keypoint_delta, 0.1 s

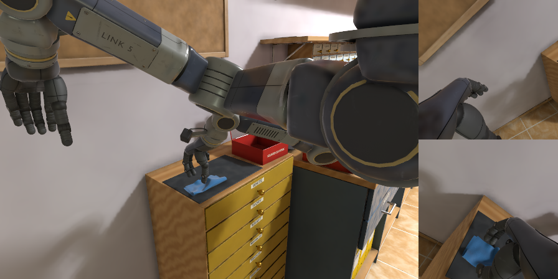R -50 348 673, 0 100 0, -64 0 77, 45, tips 15 17 124, 23 77 125, 6 77 125, -10 41 66, -22 39 59. L -273 119 416, 0 100 0, 70 0 -72, 96, tips 15 12 123, 21 -106 124, 4 -106 125, -13 -107 122, -28 -104 102. Camera 404, -1 33 94, 100 4 0

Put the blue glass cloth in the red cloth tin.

R500504500498501503503501495t500500500i500500500m500500500r500500499l500500500 L500500500
